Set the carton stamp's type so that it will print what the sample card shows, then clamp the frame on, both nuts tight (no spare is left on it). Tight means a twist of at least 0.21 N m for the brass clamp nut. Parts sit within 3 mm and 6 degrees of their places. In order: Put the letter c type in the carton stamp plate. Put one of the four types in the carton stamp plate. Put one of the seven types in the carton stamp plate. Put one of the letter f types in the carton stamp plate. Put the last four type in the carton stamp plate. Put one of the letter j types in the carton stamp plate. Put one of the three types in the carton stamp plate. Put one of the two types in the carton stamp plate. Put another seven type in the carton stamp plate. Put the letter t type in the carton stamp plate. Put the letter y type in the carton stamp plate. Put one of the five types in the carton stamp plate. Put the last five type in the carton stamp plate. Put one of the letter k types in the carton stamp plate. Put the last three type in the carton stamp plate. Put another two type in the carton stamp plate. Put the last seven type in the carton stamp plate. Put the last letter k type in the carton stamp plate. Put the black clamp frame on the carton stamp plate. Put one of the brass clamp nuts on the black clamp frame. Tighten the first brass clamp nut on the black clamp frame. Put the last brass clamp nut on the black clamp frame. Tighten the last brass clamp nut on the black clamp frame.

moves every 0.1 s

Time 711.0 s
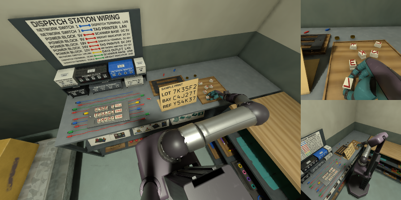C556 R633685379444582510517500599013t515528624i516566625m507545563r490543556l478542551e608596294

R499498499t500502500i500498500
Rt500499500i500501500
Rt500497500i501503500
R499498500t500495500i501505500
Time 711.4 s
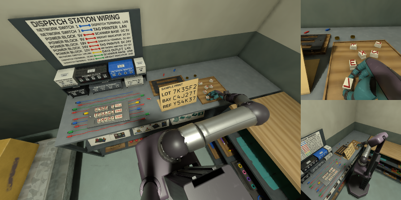C556 R633685379444582510517500599016t515526624i516568626m507545563r490543556l478542551e608595294

R499497500t500488500i500512500m500499505r500498504l500498504
R499493499i499510500m500498507r500499503l500499503
R499488499t500493500m500498507r500498507l501498506
R499479499m500500506r500500504
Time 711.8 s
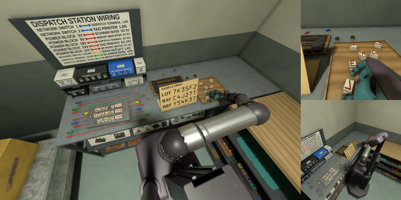C556 R633684379444582510517500599030t515515624i515579626m507543568r490542559l478540554e608594294

R499472499r500500504l500500503
R498476499m499501503r500500502l500500502
Rr500500502l500500502
Rm500500501
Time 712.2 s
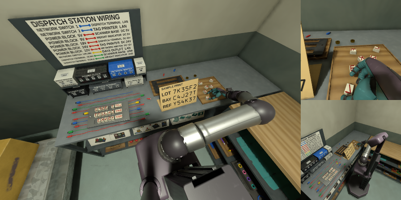C556 R633677379444582510517500599032t515514625i515579626m506543574r490541564l478539559e607589293

Rr500499501
Rr500499501
hold
Rt500505500i500495500
R499498500499500496500i500495499
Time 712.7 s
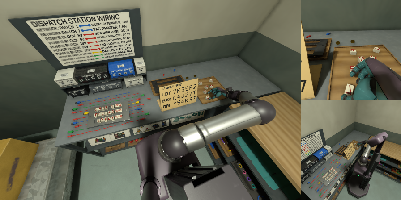C556 R632676379444582510517500599029t515516625i515577626m506543574r490540566l478539559e607589293

R498498500498500490500i500496500
R497497500497499480500t500506499i500493499m500500499
R495497500496499470500t500500499i499500500m500501500
R493497500495498462500t500499500i500501500
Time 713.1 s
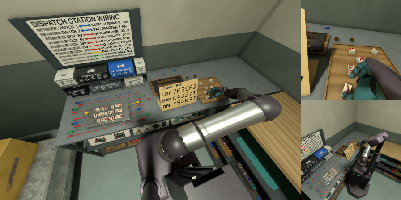C556 R632676380462592506516500599023t515520624i515573625m506544574r490540566l478539559e604582293

R492498499494498458500t500498500m500500501
R492501499494498462500
R494503499496499469500
R497505499497499480500
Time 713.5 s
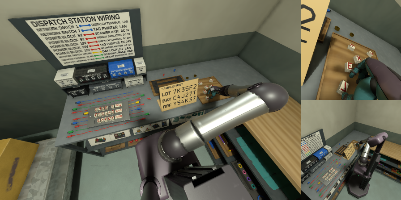C556 R632677379499600500514500599025t515519624i515574625m506544574r490540566l478539559e596568296

R498505499
hold
R499501499500500498500
hold
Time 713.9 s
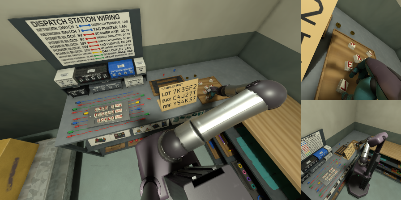C556 R632678379506600499514500599025t515519624i515574625m506544574r490540566l478539559e594566297

hold
hold
hold
R499507500
R499514500
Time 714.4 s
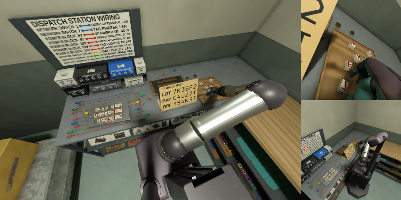C556 R632678379506600499514500599025t515519624i515574625m506544574r490540566l478539559e594566297

R499518500
R499517500
R499512500
hold
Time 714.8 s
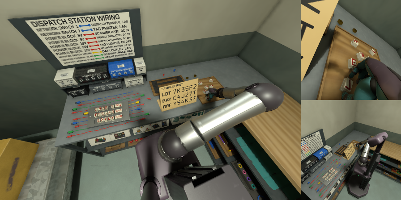C556 R632684379506600499514500599025t515519624i515574625m506544574r490540566l478539559e597570298

hold
hold
hold
R499500499t500505500i500495500
hold
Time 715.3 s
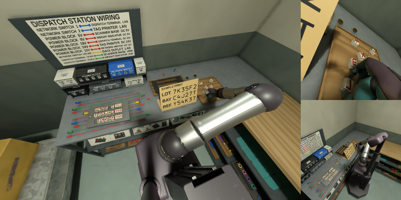C556 R632685380506600499514500599023t515520624i515573625m506543574r490540566l478539559e597571298

R500500498i500495500
Rt500503500i500495500
R500500499t500503500i500495500
Ri500495500
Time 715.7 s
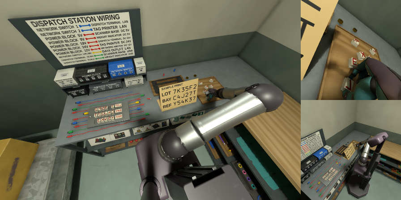C556 R632685379506600499514500599015t515525624i515566626m507543574r490540566l478539559e597571297

Rt500503500i500497500
R499497499i500496499
R499484499t500509498i501490497m500500497r500500498l501500498
R498468498t501516496i502484495r500500497
R496450497500498500500t501517495m500500497r500500497l501500497
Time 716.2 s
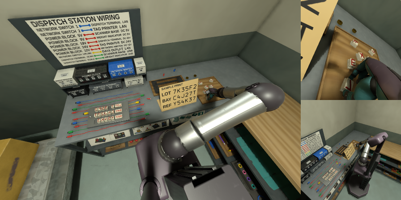C556 R632683379506600499514500599013t515526624i515564625m507544573r490540565l479539558e596569297

R491440495500496499500t502517495i503484495m500500497r500500497
R476443490500490499500m500500497r500500497l501500498
R458453484501483499500t501516496i503483495m500500497r500500497l500500498
R438469477501474499500m500500497r500500497l500500498
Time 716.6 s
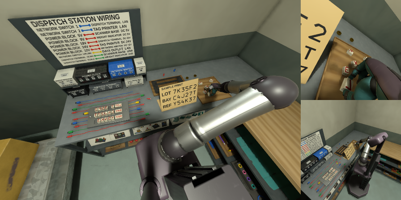C556 R627665377507600500506499600012t515527624i516564625m507544569r490540561l479539555e589557292

R423483472501467499500
R413492469501462499500m500500497r500501497l500501498
R408496469501460499500
R406498469502459499500t502517495m500500497l500501498
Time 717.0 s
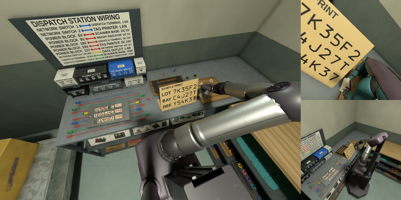C556 R603661369508600504470499595012t515526624i516564625m507544565r490541557l479540553e587552280

R405498469502459500500
R404499468502459500500m500501498r499501499l500501499e498496483
R403499469502459501500e497497491
R402501470502459501500e498498499
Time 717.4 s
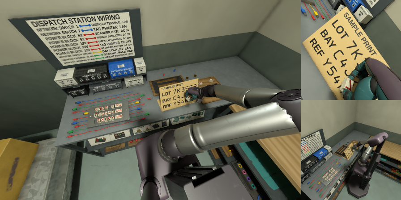C556 R578660362507599508437498578013t515527624i516564625m507544563r490541556l478541551e586550273

R402502471502459501500r500502499e500501508
R402502471502458501500e500502516
R403501471502459501500e500503524
R403500472502459502500e498504534
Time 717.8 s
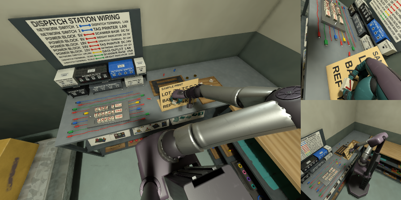C556 R544661353501599513408496539013t515527624i516564626m507545563r490543556l478541551e586550277

R403500473502459502500
R405499475502459502500
R407499476502459502500
R407499476502459502500
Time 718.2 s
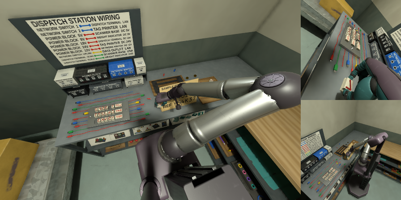C556 R515661346494599514400495497013t515527624i516564626m507545563r490543556l478541551e584551291

R407500475501460503500
R405501476501460503500
R404501477501460503500
R404500479501459503500e436520578
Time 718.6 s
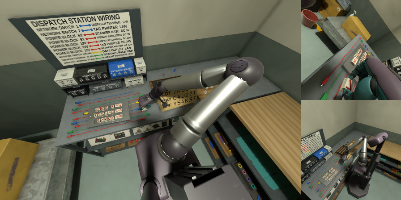C556 R486661339487599511411493456013t515527624i516564626m507545563r490543556l478541551e574556314

R403499480500459503500e425523574
R403499482500459503500e417527567
R404499483500460502500e411533560
R404500483500460502500e405538551
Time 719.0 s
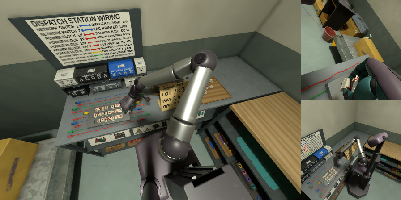C556 R456661334481598503438491422013t515527624i516564626m507545563r490543556l478541551e551563336

R404501483500460502500e399542541
R403502484500460503500e392547530
R402501485499460503500
R404501486499461503500
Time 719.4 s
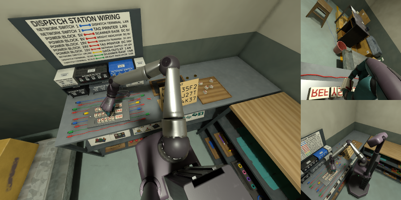C556 R427661330479598494476489404013t515527624i516564626m507545563r490543556l478541551e520577348

R408503486499463502500
R421517487499468502500
R436532489500474501500t503517496
R459540492500482501500
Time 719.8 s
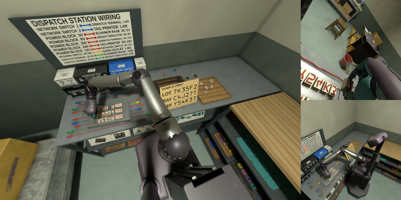C556 R403664327480597486509487401013t515527624i516564626m507545563r490543556l478541551e487594344

R477540496
R491528498
hold
R500506500
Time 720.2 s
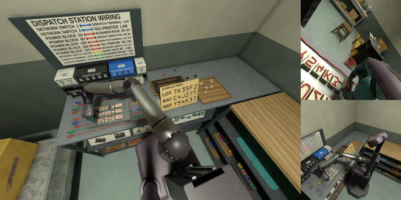C556 R395675325482597483520487403013t517527624i516564626m507545563r490543556l478541551e477603340

hold
hold
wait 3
R502499499
R503499499
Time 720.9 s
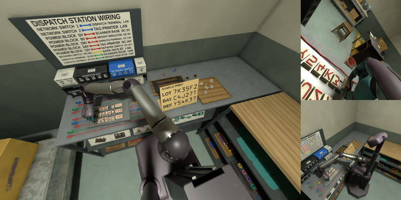C556 R395676326482597484520488403013t517527624i516564626m507545563r490543556l478541551e477604339

hold
R503498499
hold
R502498499500499500500
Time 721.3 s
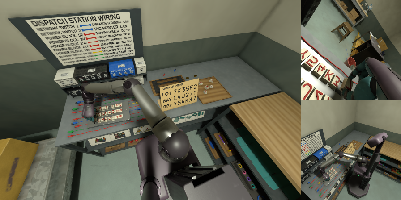C556 R395676325482597484520488403013t517527624i516564626m507545563r490543556l478541551e477603340

hold
hold
R501505498500499501500
R500509497500498501500
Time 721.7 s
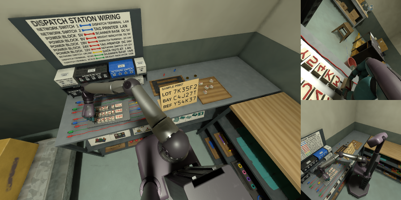C556 R395676325482597483522488403013t517527624i516564626m507545563r490543556l478541551e477603340

R500513497500497501500
R500513497
R501511498
R501508500t501517495
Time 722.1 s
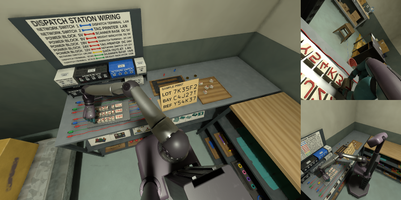C556 R395680325482597483524488404013t517527624i516564626m507545563r490543556l478541551e476606339

R502505502
R503503504501500500500
R503503503504500497500
R502503501507500494500
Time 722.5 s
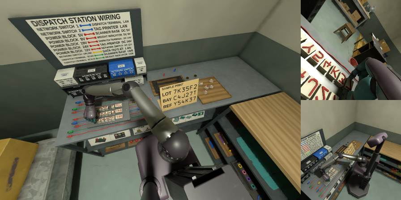C556 R395682325483597484524489404012t516527624i516565626m507545563r490543556l478541551e475607339

R499505497512500491500
R497507495514500489500
R498506496512500491500
hold
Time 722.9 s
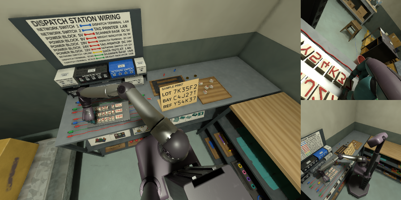C556 R395683325492600496523498403012t516528624i516565626m507545563r490543556l478541551e470605335

hold
hold
hold
Rt500512497i501487496
Rt500504499i500495499
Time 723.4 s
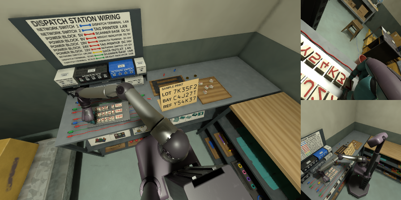C556 R394683325494600498523499403012t516527624i515565626m507545563r490543556l478541551e469604333

R501502499t500499500i500501500
R501500499t501497500i501503500
R501489499t501495500i501505500
R502474499t499491500i500511500m500499505r500498504l500499502
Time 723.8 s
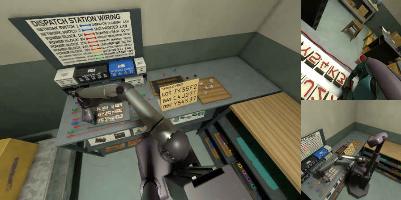C556 R394683325494600498523500403017t517524624i516568625m507545563r490543556l478541551e469604333

R503454499500501500500t499495500m500499506l501498505
R507439501500502500500i499504500m499500507r500498507l500499504
R519430508500507501500m499500506r500500504
R534426517500511501500t499501500i500498500m500500505r500500502l500500502
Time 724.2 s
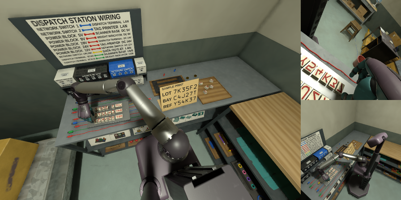C556 R396668325494600498521500402026t516519624i515576626m506544571r490541562l478540556e473594334

R553424527500518501500i500499500r500500502e571439524
R568424534500523501500m500500502
R580424538500527501500r500500502l500500502
R587425539500529502500r500500502
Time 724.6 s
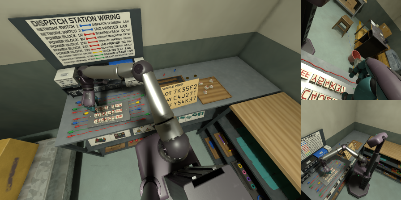C556 R413645335492600501500501400025t515520624i515575626m506544574r490541564l478540557e497574341

R590426540500529502500
R590430540499530501500r500499501l501500501
R590446539499530501500
R590464537500530501500
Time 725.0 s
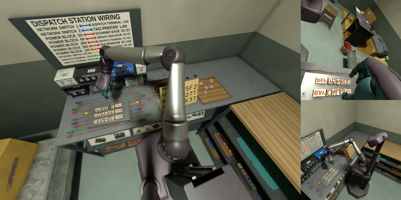C556 R440623347490599503469500405025t515520624i515575626m506543574r490540566l479540559e527556334

R590482537500529501500l500499501
R589492538501529501500
R588497538501529501500
R588499538501530501500
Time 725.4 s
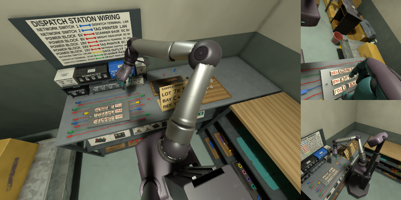C556 R467619359490599507441500419025t515520624i515575626m506543574r490540566l478539560e548548322

R590499535501530501500
R591499533501530501500
R591500531501529501500
R590500531502529501500
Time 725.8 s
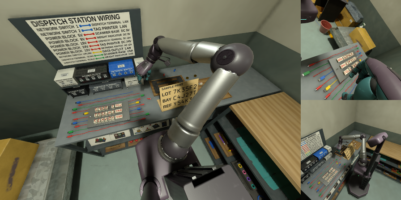C556 R494618370492599511419500441025t515520624i515575626m506543574r490540566l478539560e561544310

R589501531502529500500
R589500530502530500500
R589499529502530500500
R590499529502530500500
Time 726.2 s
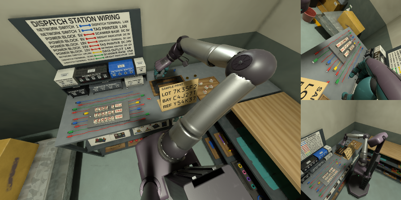C556 R521619379495599515405500469025t515520624i515575626m506543574r490540566l478539560e568544301

R590499529502530500500
R589499530502530500500
R589498529502530500500
R590498528502529499500
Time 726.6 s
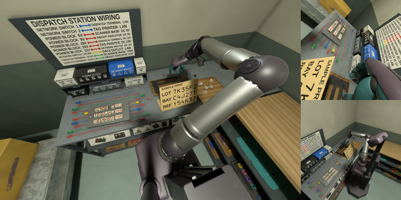C556 R545619388499599517400500496025t515520624i515575626m506543574r490540566l478539560e574546298

R591500527502529499500
R592504526502529499500
R592518526502530499500
R592535526502530499500
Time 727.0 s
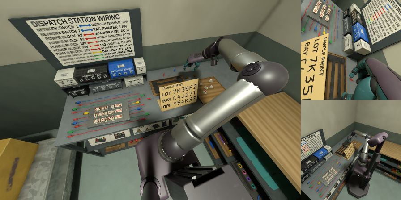C556 R577620397505598518405500531025t515520624i515575626m506543574r490540566l478539560e580551299

R592552525502530498500
R592564523502530498500
R592571521502530498500
R592574519502530498500
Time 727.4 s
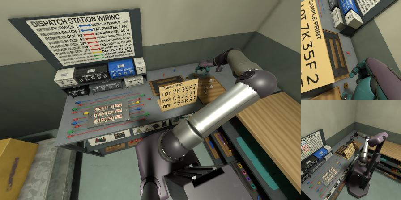C556 R605637405512598516419500559025t515520624i515575626m506543574r490540566l478539560e589564305

R590575519502529498500
R586575519502528497500
R571575516502523497500
R555574512501518497500
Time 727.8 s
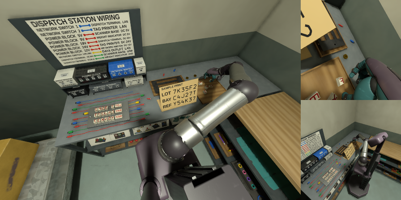C556 R629657409517598514438500578025t515520624i515575626m506543574r490540566l478539560e596583313

R533563507501512498500
R517549504
R506530501
hold
